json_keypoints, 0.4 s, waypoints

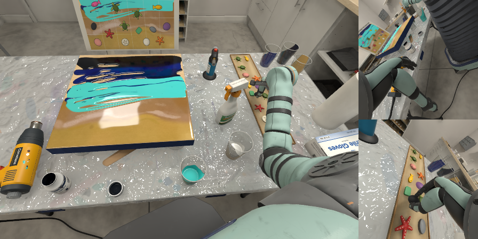R 442 -605 51, 0 0 -100, 70 -72 0, 9, tips 13 25 104, 13 56 106, 5 36 56. L 271 518 101, -7 -3 -100, -41 91 0, 81, tips 13 16 100, 18 -95 101, 3 -95 102. Base. Head -25 50. Camera 117 -32 613, 49 -27 -83, -42 -91 5
{"right": {"points": [442.1, -604.8, 170.7, 432.1, -594.5, 50.7, 452.1, -615.1, 50.7], "thumb": [12.6, 24.9, 104.4], "index": [13.2, 56.2, 105.6], "middle": [5.3, 36.3, 56.5]}, "left": {"points": [278.8, 521.4, 220.6, 250.0, 563.6, 100.9, 291.2, 471.9, 100.9], "thumb": [13.1, 16.2, 100.1], "index": [17.7, -95.1, 101.0], "middle": [3.4, -95.1, 102.5]}, "base": [0.0, 0.0, 0.000], "head": [-0.435, 0.874]}

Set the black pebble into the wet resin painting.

{"right": {"points": [444.7, -620.6, 254.6, 443.5, -618.4, 134.2, 457.9, -632.2, 135.5], "thumb": [13.5, 30.0, 103.2], "index": [13.8, 50.5, 104.4], "middle": [5.2, 36.3, 57.1]}, "left": {"points": [278.6, 521.1, 220.8, 249.8, 563.3, 101.2, 291.0, 471.5, 101.2], "thumb": [12.8, 16.7, 99.8], "index": [18.1, -95.0, 101.4]}, "head": [-0.432, 0.873]}
